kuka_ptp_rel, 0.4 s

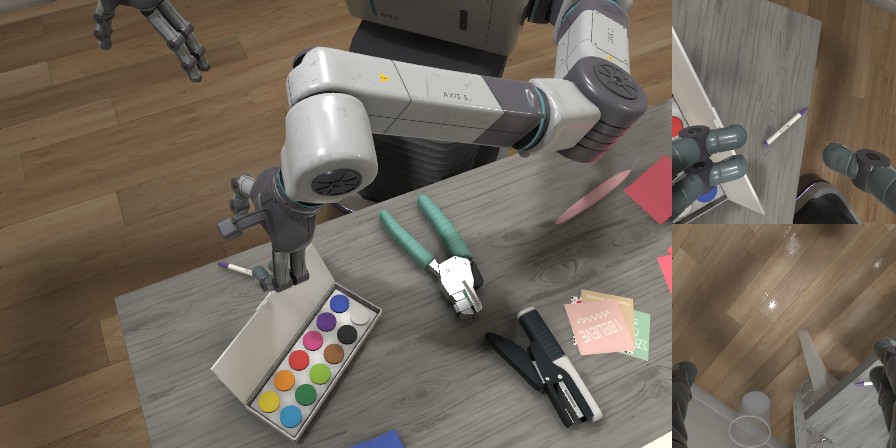R joints 152 55 -82 107 119 -116 -31, 615 -285 217, 0 0 -100, 0 100 0, 126, tips 0 -75 146, 12 74 147, -12 74 147. L joints 131 10 -72 64 101 -89 111, 807 -45 143, 6 -42 -90, -60 -74 30, 50, tips 0 35 132, 12 -32 132, -12 -32 132. Torso joints 8. Camera 1120 189 771, -51 -20 -84, -37 93 0

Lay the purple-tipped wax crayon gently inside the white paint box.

R: PTP_REL {A1 -0.18, A2 0.01, A3 -0.11, A4 0.09, A5 -0.09, A6 0.14, A7 -0.01}
L: PTP_REL {A1 1.90, A2 -5.74, A3 -2.21, A4 -5.76, A5 -0.04, A6 -4.72, A7 -14.33}
L: GRIP(37.3)
L: SET_thumb({thumb_x 0.0, thumb_y -4.5, thumb_z -1.5})
L: SET_index({index_x 0.0, index_y 6.0, index_z 0.1})
L: SET_middle({middle_x 0.0, middle_y 6.0, middle_z 0.1})
SET_torso({t1 1.0})
